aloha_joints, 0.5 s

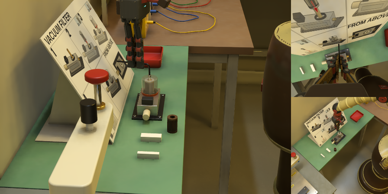R joints -33 17 29 90 4 43 30, 510 325 127, -2 4 -100, 0 -100 -4, 2. Torso joints 257. Camera 76 1458 616, 31 -84 -44, -94 -34 -1
[-0.574, 0.300, 0.500, 1.577, 0.064, 0.757, 0.524, 0.02, 0.257]

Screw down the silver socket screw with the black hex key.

[-0.555, 0.272, 0.509, 1.614, 0.070, 0.730, 0.890, 0.00, 0.257]
